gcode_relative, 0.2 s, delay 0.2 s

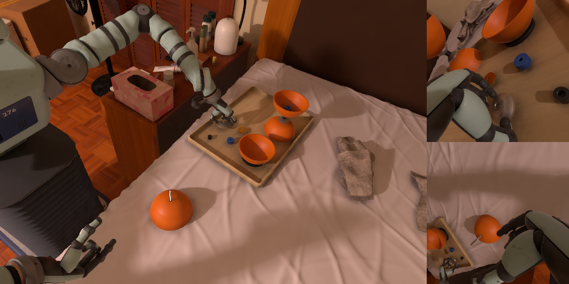R 599 -52 203, 0 100 0, 18 0 -98, 45, tips 13 0 105, 13 78 106, 5 37 63. L 551 524 19, 0 0 -100, -94 -34 0, 23, tips 13 -15 91, 13 -63 92, 5 -37 56. Base. Camera 837 -127 687, -29 61 -74, 85 52 9

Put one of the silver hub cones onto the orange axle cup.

T1 G91 G1 X0.0 Y0.0 Z0.0 A0.0 B0.0 C0.0 S45.0
T2 G91 G1 X0.3 Y-0.1 Z0.6 A0.0 B0.0 C0.0 S19.9
